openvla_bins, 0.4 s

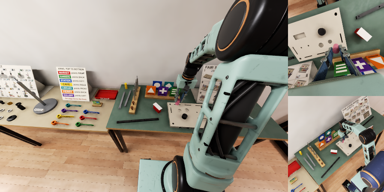R 243 22 667, -1 70 72, -100 -5 4, 25. Base. Camera 618, 0 -70 -72

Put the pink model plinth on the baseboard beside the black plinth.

185 155 135 128 128 128 25 128 128 128
